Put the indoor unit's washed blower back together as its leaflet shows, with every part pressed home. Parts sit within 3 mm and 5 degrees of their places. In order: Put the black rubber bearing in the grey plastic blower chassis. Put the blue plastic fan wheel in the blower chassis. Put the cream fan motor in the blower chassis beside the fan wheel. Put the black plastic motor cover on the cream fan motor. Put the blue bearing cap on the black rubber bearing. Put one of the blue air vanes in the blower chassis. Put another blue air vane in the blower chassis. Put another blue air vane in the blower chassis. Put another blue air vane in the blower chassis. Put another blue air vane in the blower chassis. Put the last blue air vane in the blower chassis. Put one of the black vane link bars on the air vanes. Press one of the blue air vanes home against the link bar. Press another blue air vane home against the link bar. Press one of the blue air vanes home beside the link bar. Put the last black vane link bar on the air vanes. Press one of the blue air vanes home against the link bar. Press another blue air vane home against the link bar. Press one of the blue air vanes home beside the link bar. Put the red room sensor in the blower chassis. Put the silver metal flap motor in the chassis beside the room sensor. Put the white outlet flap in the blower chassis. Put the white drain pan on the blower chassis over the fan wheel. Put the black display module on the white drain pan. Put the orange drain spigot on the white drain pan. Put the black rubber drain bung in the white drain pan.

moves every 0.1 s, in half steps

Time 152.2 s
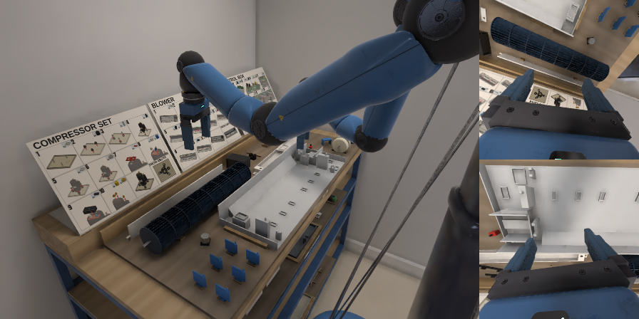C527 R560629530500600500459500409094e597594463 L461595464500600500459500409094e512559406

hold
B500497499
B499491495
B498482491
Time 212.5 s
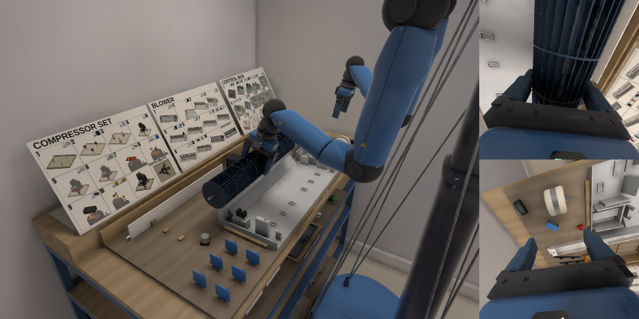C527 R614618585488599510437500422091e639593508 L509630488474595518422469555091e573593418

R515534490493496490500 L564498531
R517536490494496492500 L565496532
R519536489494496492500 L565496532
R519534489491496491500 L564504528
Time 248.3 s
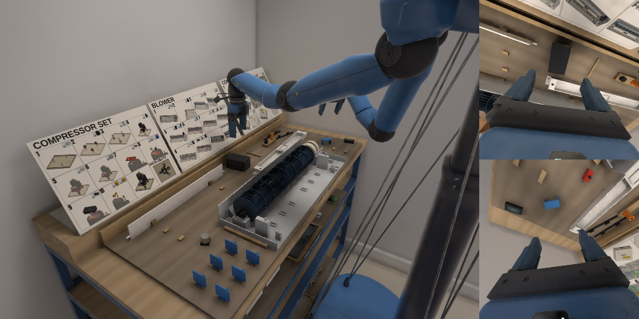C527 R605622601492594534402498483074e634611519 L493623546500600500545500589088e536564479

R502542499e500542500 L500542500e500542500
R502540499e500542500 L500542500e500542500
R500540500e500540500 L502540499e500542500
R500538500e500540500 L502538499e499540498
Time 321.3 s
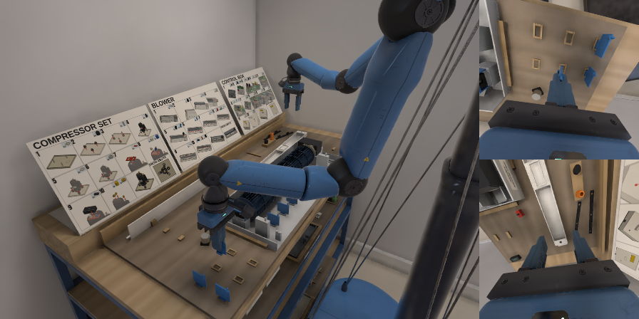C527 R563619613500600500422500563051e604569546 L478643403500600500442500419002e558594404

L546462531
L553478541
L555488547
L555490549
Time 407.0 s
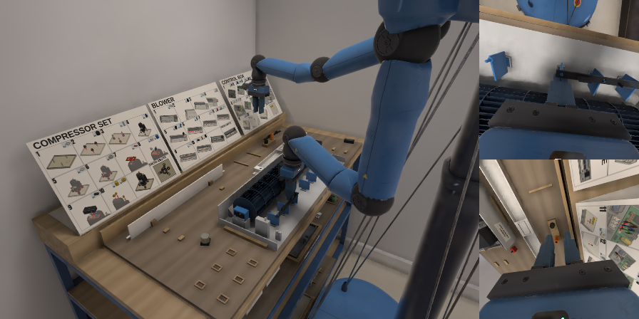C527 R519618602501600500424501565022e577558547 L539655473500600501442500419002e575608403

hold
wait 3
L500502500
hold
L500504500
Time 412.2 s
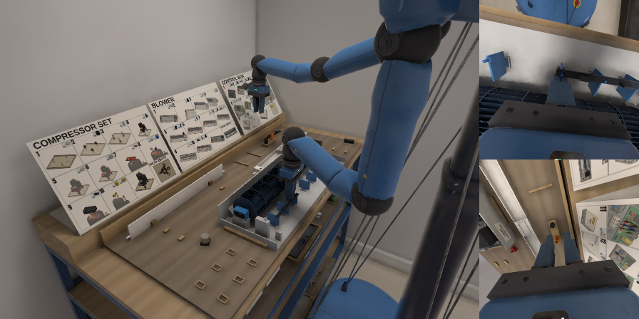C527 R520618602501600500424501565022e577558547 L538656474500600500442500419002e575608404

hold
hold
hold
hold
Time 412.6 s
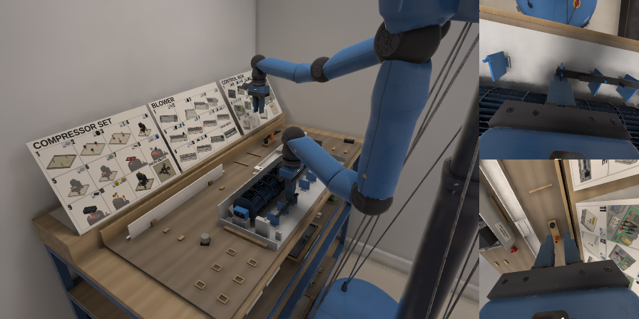C527 R519618602501600500424501565022e577558547 L538656474500600500442500419002e575608404

L499500498
hold
L502498499
hold
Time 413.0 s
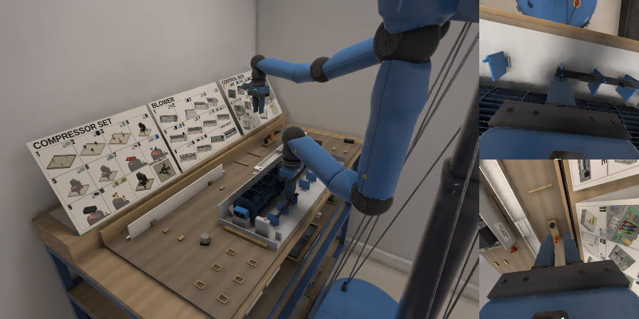C527 R519618602501600500424501565022e577558547 L539656473500600500442500419002e575608403

L502500499
L502502499
L500504500
hold
L500506500
hold
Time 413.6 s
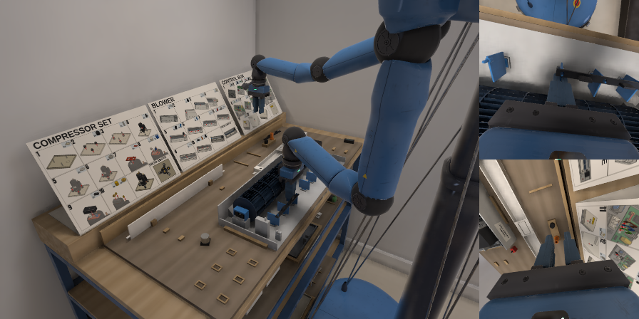C527 R519618602501600500424501565022e577558547 L539656473500600500442500419002e575608403

L500508500
L500512500
L500514500
L500516500
L498500501
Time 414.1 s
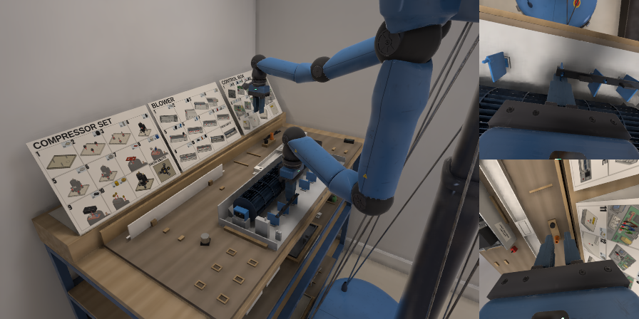C527 R520618601501600500424501565022e577558547 L539656473500600500442500419002e575608403

L500500500
hold
hold
hold
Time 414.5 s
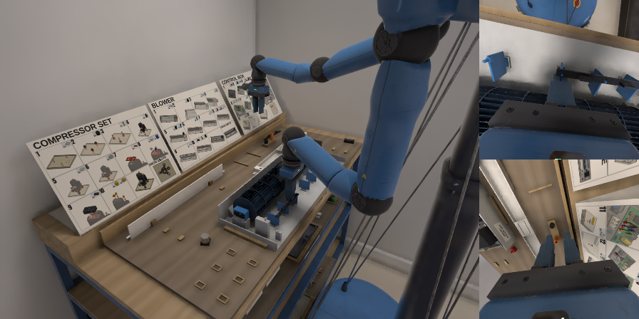C527 R519618602501600500424501565022e577558547 L539656474500600500442500419002e575608403

hold
L500502500500500500514
L500502500500500500512
hold
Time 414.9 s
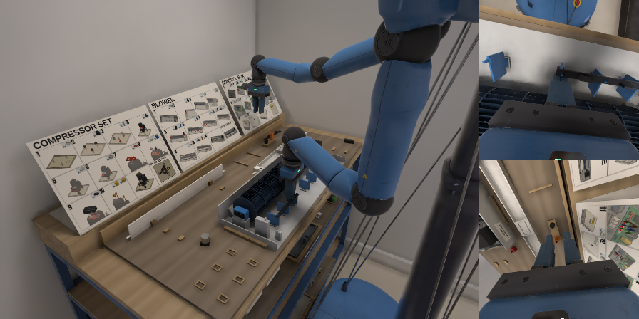C527 R519618602501600500424501565022e577558547 L539656474500600500442500419005e575608403

hold
hold
hold
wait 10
L502498499500500500486
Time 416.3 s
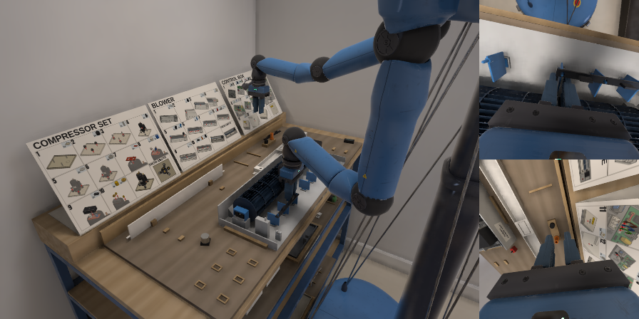C527 R519618602501600500424501565022e577558547 L539656474500600500442500419014e575608403

hold
L500500500
hold
hold
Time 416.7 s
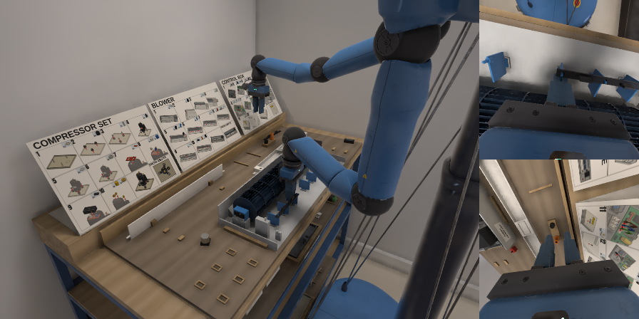C527 R519618602501600500424501565022e577558547 L539656473500600500442500419002e575608403

hold
hold
hold
L500500500500500500522
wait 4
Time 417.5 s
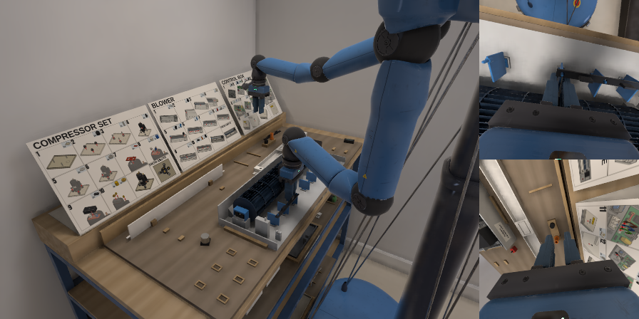C527 R519618602501600500424501565022e577558547 L539656473500600500442500419018e575608403

hold
L502496499
L502488499
L502478499
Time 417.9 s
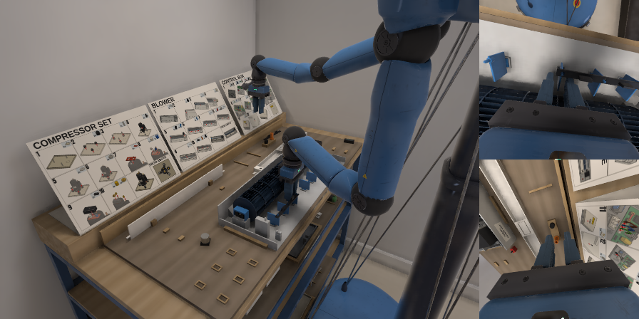C527 R519618602501600500424501565022e577558547 L539655473500600500442500419024e575608403

L500470500
L497468495
L487472482
L479480471
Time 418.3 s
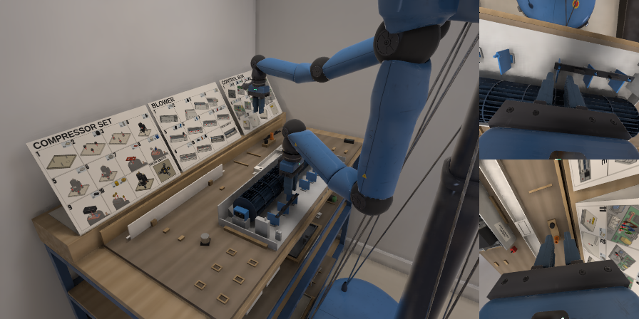C527 R519618602501600500424501565022e577558547 L538648472500600500442500419024e575608403

L472488464
L469494456
L470500455
L475508464
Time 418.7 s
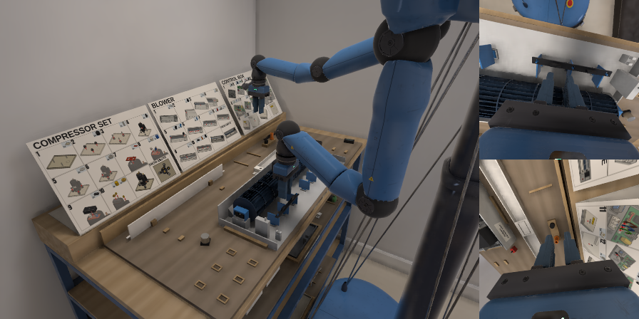C527 R519618602501600500424501565022e577558547 L531647463500600500442501419024e577608400

L482518478
L492526489
L498528497
L500528500
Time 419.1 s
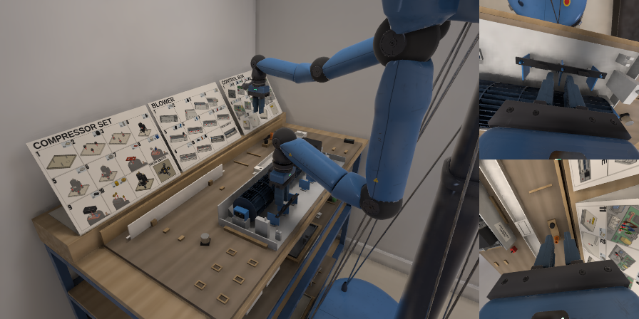C527 R519618602501600500424501565022e577558547 L528652460500600500442500419024e579608399

L500522500
L499514498
hold
hold
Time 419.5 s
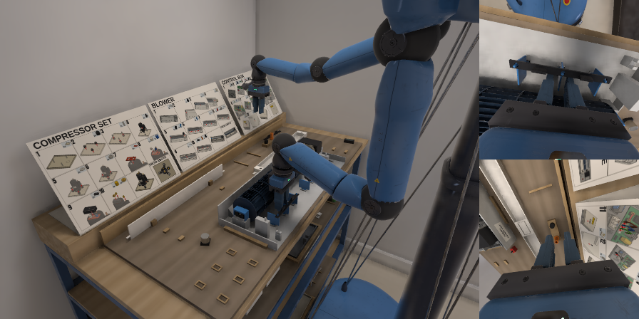C527 R519618602501600500424501565022e577558547 L528656459500600500442500419024e579608399

hold
L502500499500500500476
hold
hold
hold
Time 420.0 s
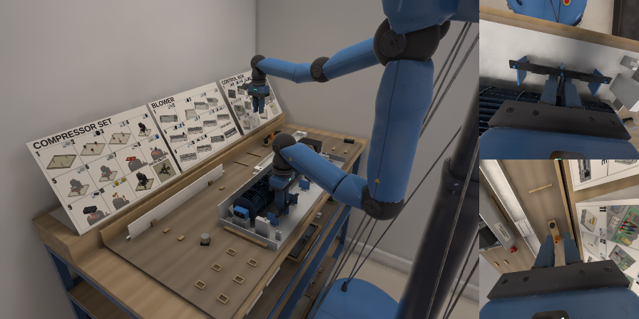C527 R519618602501600500424501565022e577558547 L529656459500600500442500419008e579608399

hold
hold
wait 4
L500500500501500502522
hold
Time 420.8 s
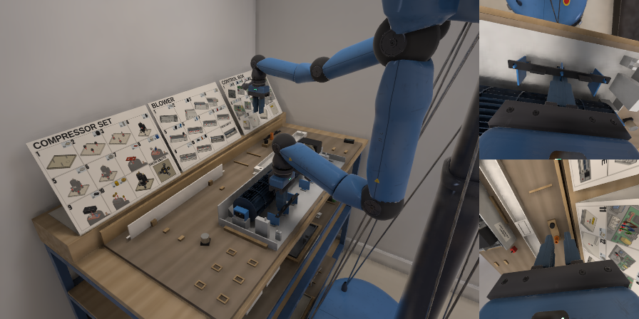C527 R519618602501600500424501565022e577558547 L528656459500600500442500419002e579608399

hold
hold
hold
hold
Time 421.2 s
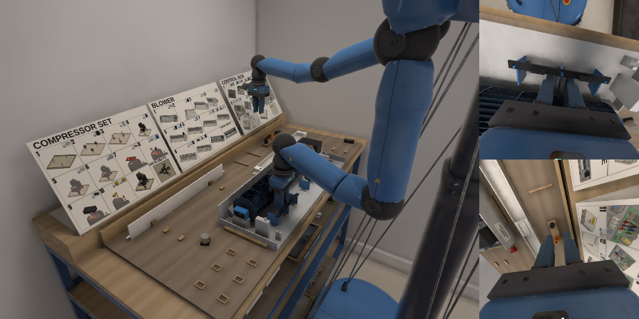C527 R519618602501600500424501565022e577558547 L528656459500600500442500419024e579608398

L502494499
L503484500
L503474500499500498500
L502466499
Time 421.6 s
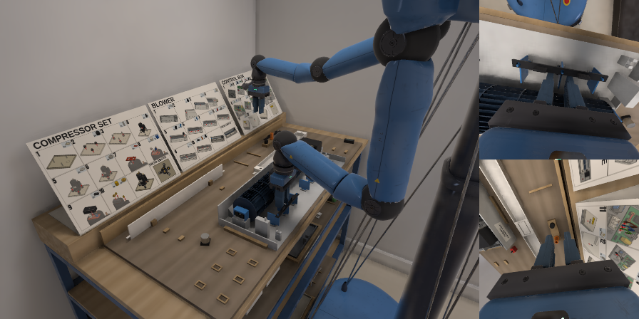C527 R519618602501600500424501565022e577558547 L529652459500600500442500419024e579608399

L497460495500500500500
L490458493
L484458484502498503503
L475458469506494505500
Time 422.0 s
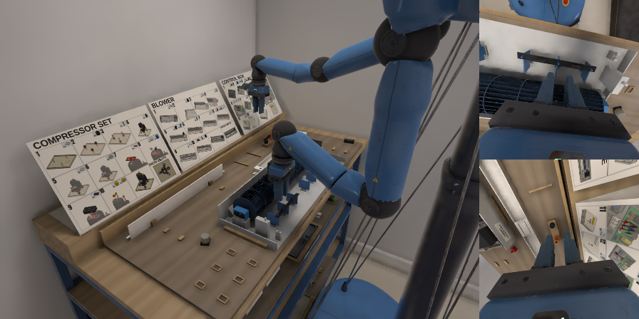C527 R519618602501600500424501565022e577558547 L527643457499600501442500418024e578608400

L466460453509492509505
L461464452507494510500
L456470452504494509508
L447476447503492510500
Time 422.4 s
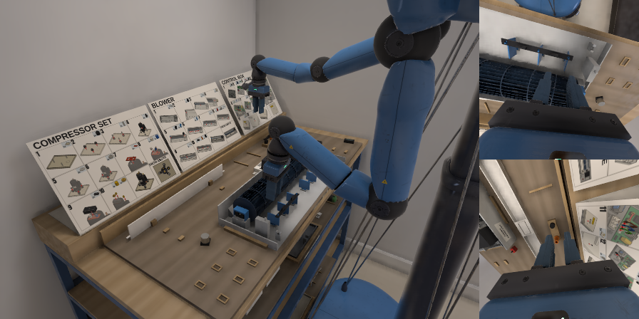C527 R519618602501600500424501565022e577558547 L518635447493600506447502416032e581607399

L439480442501490509504
L436480440501490509500
L430480439499490508503
L429482442499490508500
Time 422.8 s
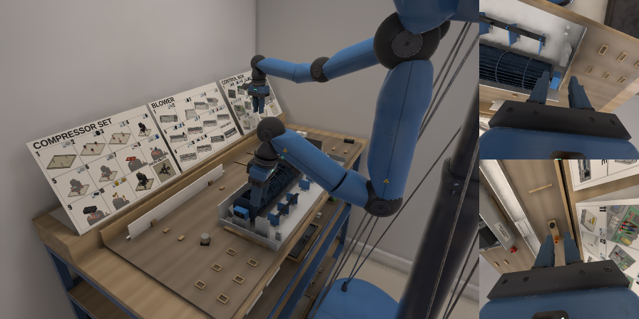C527 R519618602501600500424501565022e577558547 L504631434486599507453500412039e579608402

L431482444499490508500
L431482444497488507500
L429482445497488507504
L425484450497488507500
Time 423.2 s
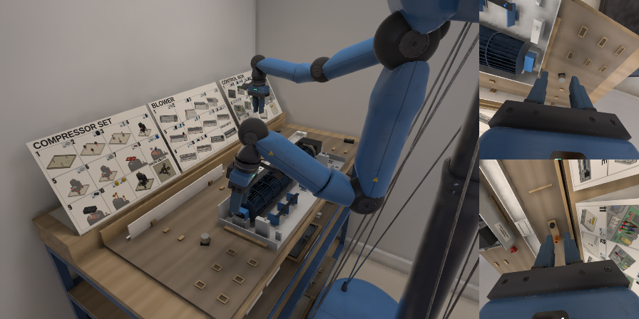C527 R519618602501600500424501565022e577558547 L489627422481598505461497408043e569608405

L423484454497488507500
L422482455498488504500
L423480454500488503504
L425480450498488501500
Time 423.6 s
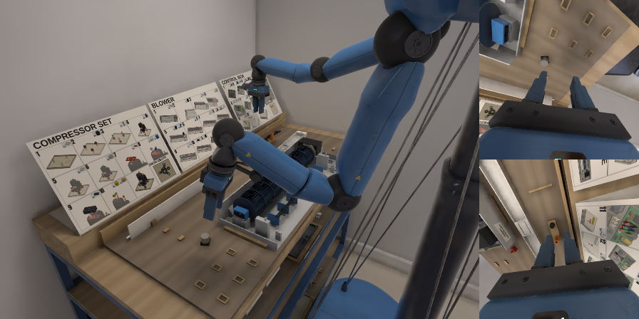C527 R519618602501600500424501565022e577558547 L472623411477597502469495405047e554605405

L427480449498486501500
L428478451500486500500
L431476451499488498504
L432478450499488496500
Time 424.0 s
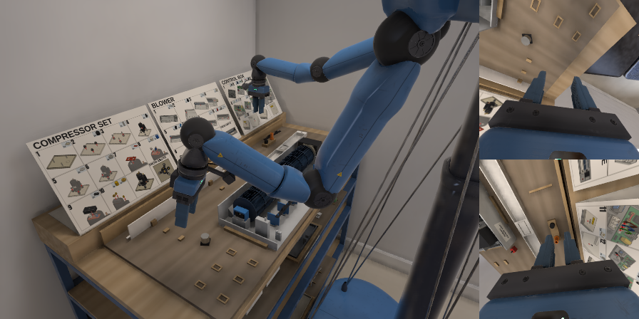C527 R519618602501600500424501565022e577558547 L456619400478598500479495402051e538600402

L432482450500488493500
L434482449500488490500
L439482452502490489503
L452484463502492489500
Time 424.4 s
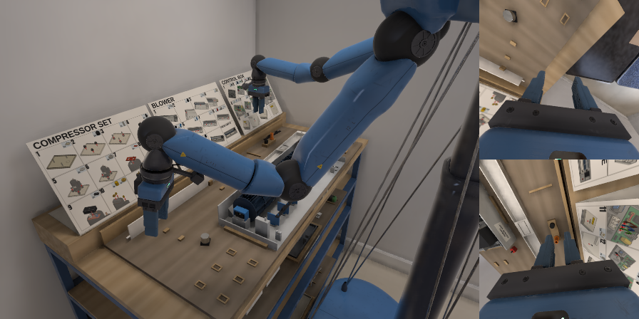C527 R519618602501600500424501565022e577558547 L441615389486599499487497401054e521590398

L468490476501494492500
L487494489
hold
L502498499498500501500
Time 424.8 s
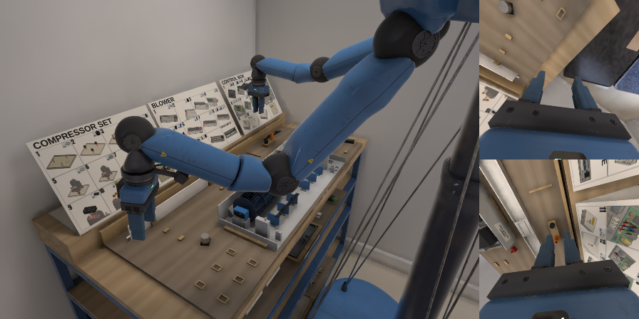C527 R519618602501600500424501565022e577558547 L437614386490600500490499401054e516586396

hold
hold
B500498500
B500490500
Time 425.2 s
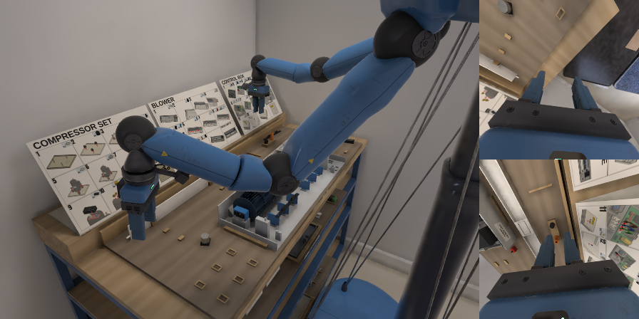C527 R519618602501600500424501565022e578558548 L437614386490600499490498401054e516586396

B500476500
B500463500
B500453500
B500446499
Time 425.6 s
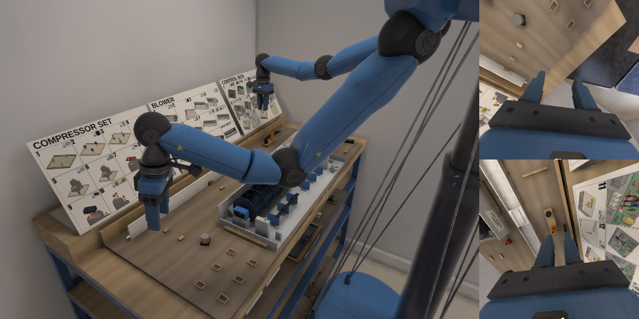C527 R527618613501600500424501565022e586558560 L445614397490600499490498401054e524586408

B500443499
B500445500
B500450500
B500458500
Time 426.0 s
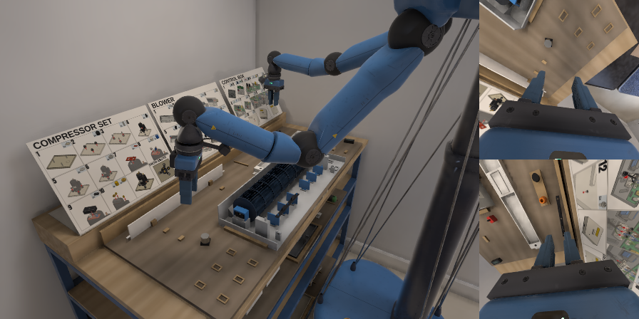C527 R543618635500600499424501565022e600558580 L460613419490599499489498401054e538586428

B500469500
L498502497 B500482500
hold
hold
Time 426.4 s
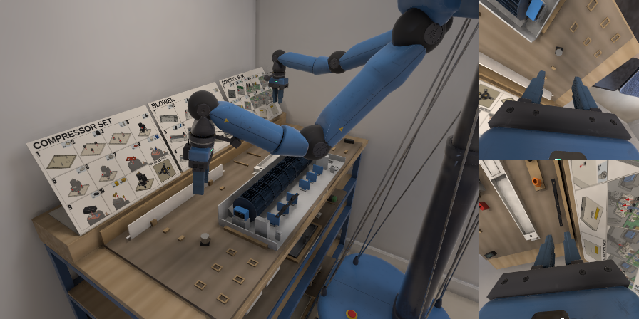C527 R548618642500600499424501565022e606558587 L465613427490599498489497401054e544586436

hold
hold
hold
hold
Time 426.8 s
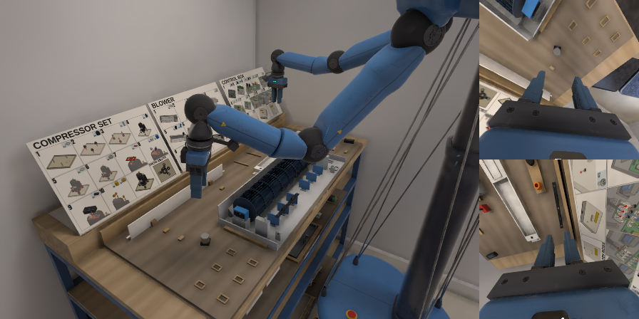C527 R547618641501600500424501565022e605558587 L464614425490600499490498401054e543586435

hold
hold
hold
hold
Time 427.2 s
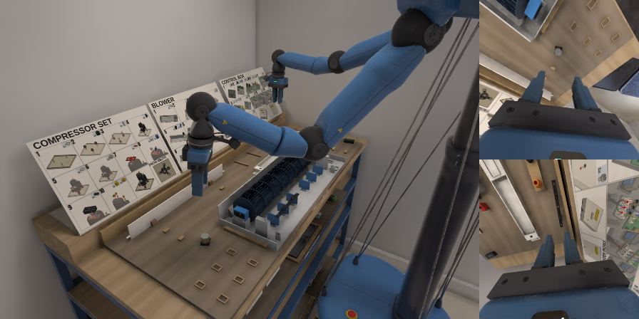C527 R548618642501600500424501565022e606558587 L465613426490599499489498401054e544586436

R500506500e500506500 L500506500e500506500
R501520502e500520500 L501518502e500520500
R501536502e500536500 L501534502e500536500
R501548502e500544500 L501546502e502544499
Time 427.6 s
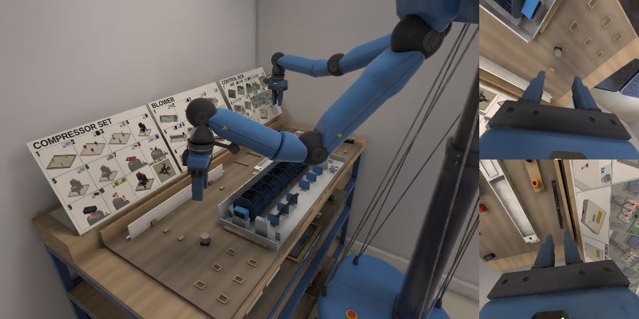C527 R548623641501600500424501565022e605562587 L465618426490599499489498401054e544590436

R500554500e500542500 L500554500e504546499
R499546498e500540500 L499548498e503542500
R500538497e500540500 L500540497e500540500
R502536499e500540500 L502538499e500540500
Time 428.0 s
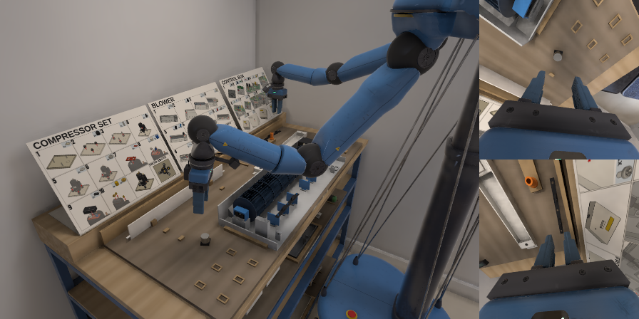C527 R547633641501600500424501565022e606571587 L464629425490600499489498401054e544600436

R503538500e500540500 L503538500e500540500
R501534502e500540500 L501532502e498538501
R500522500e500536500 L500520500e494532499
hold
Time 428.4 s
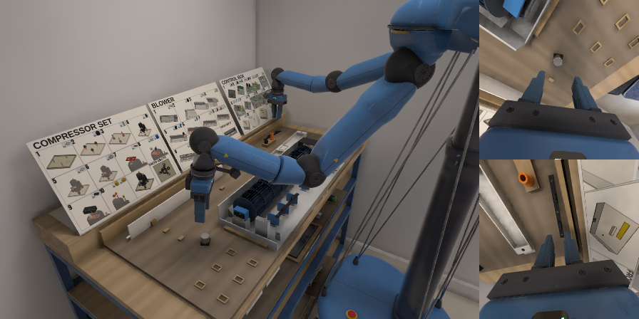C527 R548641641501600500424501565022e606580587 L465636426490600499489498401054e544608436

hold
hold
hold
hold
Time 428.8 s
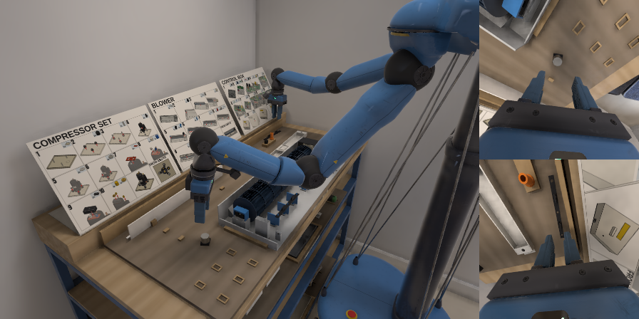C527 R548640641501600500424501565022e606580587 L465636425490599499489498401054e543608436

R501508502501500502500 L501508502
R503516500502500503503 L501516502
R506522501505500507500 L501522502500500497500
R504526502507500507500 L503526500501500494500
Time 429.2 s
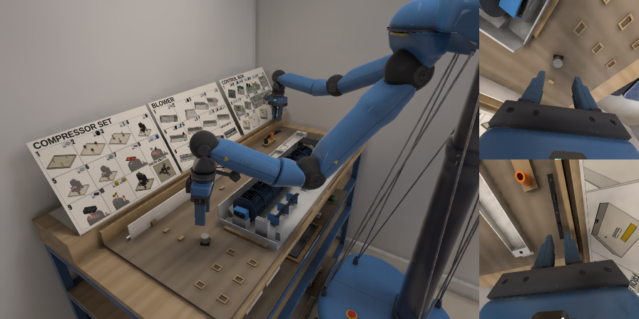C527 R548643641498600502424497565022e608584586 L465639426491600499489498401054e544609436

R503528500506500505500 L501528502501500494500
R500528497505500507497 L500528503501500494500
R500528497506500508500 L500528503501500494500
R502526499507502507500 L501528502501498494500
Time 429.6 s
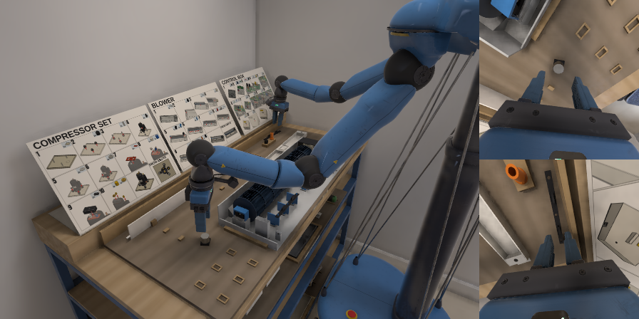C527 R548650641493600506424490565019e611591583 L465645426496600500489499401054e544608436

R503526498507502507500 L501528502
R502526499506500508500 L503526500500500497500
R502520499505500507500 L503522500499500496500
R502514499 L501514502500500497500
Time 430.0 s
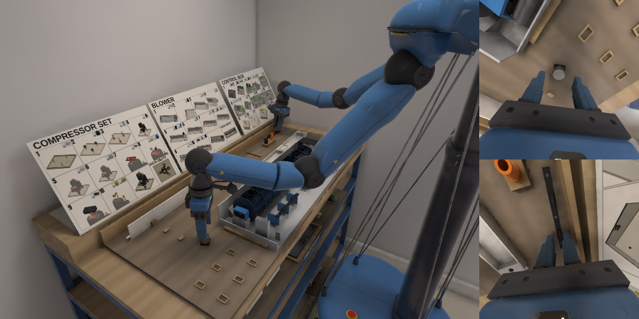C527 R549655641488599511425484565019e614597580 L465651426499600500490500400054e543608436

R502510499501500502503
L500502500
hold
hold
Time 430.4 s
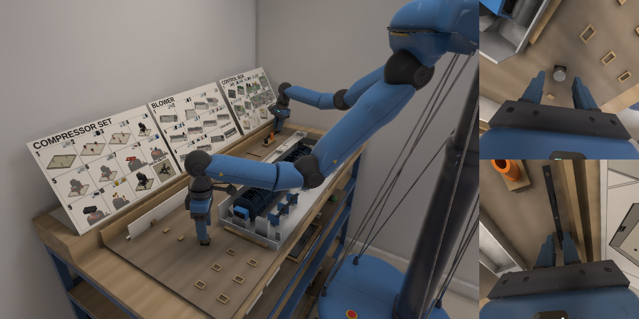C527 R549656641487598511426483565022e614598579 L465652427499600500490500400054e543608436

R502498499500500500496
hold
R500500500
R500500500500500500507
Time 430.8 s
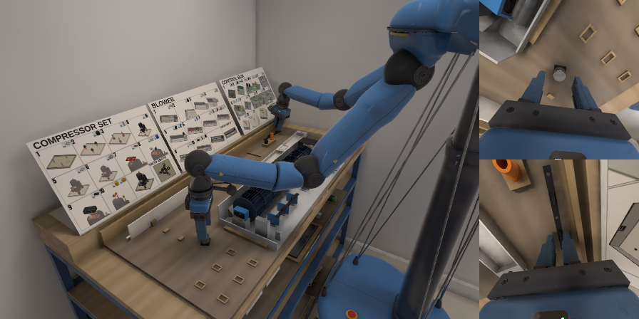C527 R549656641487598511426483565018e615598579 L465652427499600500490500400054e543608436

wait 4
R501500502
hold
hold
hold
R501500502
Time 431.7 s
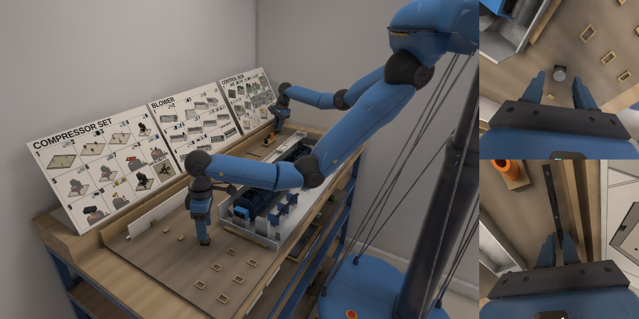C527 R549656641487598511426483565018e615598579 L465652427499600500490500400054e543608436

R501504502
R500508500
R499510498
R499510498
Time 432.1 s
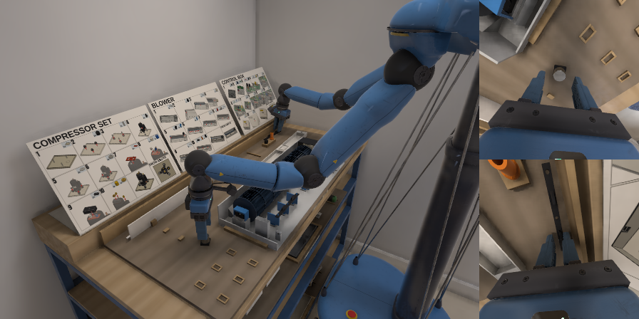C527 R549658641487599511426483565018e614598580 L465652427499600500490500400054e543608436

R498510501
R497510502
R497510502
R498510501
